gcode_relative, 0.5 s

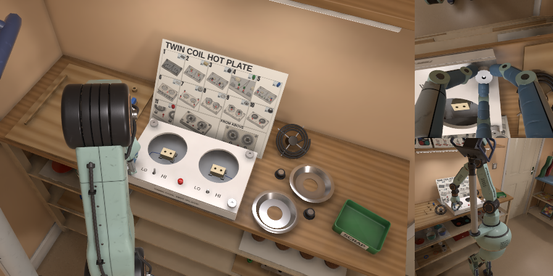R 313 177 75, 0 0 -100, 62 78 0, 21, tips 0 -18 147, 16 9 147, -17 9 146. Base. Camera -177 -218 1030, 57 17 -80, 35 -94 5

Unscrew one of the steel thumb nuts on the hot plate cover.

G91 G1 X0.0 Y0.1 Z0.2 A-0.5 B-0.1 C63.0 S6.3
